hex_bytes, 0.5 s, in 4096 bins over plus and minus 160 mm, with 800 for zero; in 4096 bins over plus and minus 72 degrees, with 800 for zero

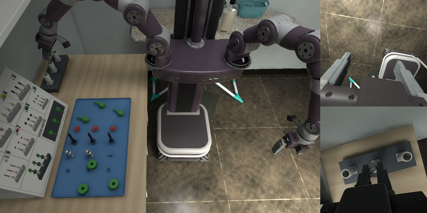R -551 694 812, -42 91 2, 7 1 100, 18. L 557 855 385, 0 100 0, -100 0 1, 94. Base. Camera 1633, 0 81 59, 100 -1 0

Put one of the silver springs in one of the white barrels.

7BD8058817FD7FD7FFDB9800800800800800800000800800800
